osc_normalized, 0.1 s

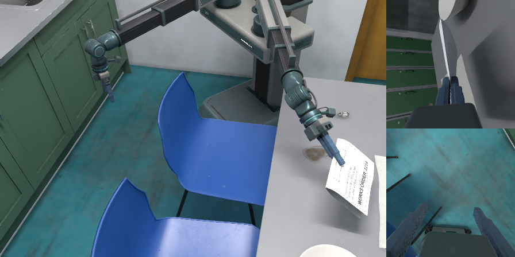R 814 32 741, 0 0 -100, 0 -100 0, 80. L 362 928 881, 4 91 -41, 20 -41 -89, 2. Camera 1038 1354 1756, -30 -64 -71, -87 49 -7

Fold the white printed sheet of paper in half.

[0.000, 0.000, 0.000, 0.000, 0.000, 0.000, -1.00, 0.003, -0.005, -0.032, -0.032, -0.016, -0.001, 0.93]
